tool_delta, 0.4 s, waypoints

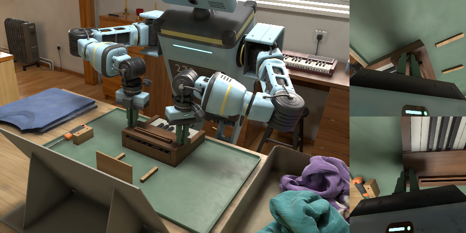R -125 560 1062, 0 100 1, 93 0 -36, 10. L 53 560 952, 0 100 0, -94 0 -33, 10. Base. Camera 649, 2 44 90, 100 -5 0

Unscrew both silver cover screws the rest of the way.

R500500500500500440490 L499500500500500488515 B500500500
